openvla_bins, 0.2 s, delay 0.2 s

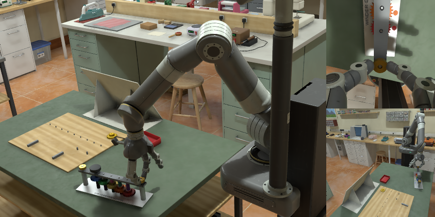R -83 255 1640, 8 90 44, 47 -42 78, 21, tips 0 -24 176, 30 105 172, 0 20 178, -30 100 174. Base. Camera 1042, -8 -90 -43

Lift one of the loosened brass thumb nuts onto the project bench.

128 128 127 120 54 92 10 128 128 128 128 127 128 128 128 128 128 127 129 128 128 128
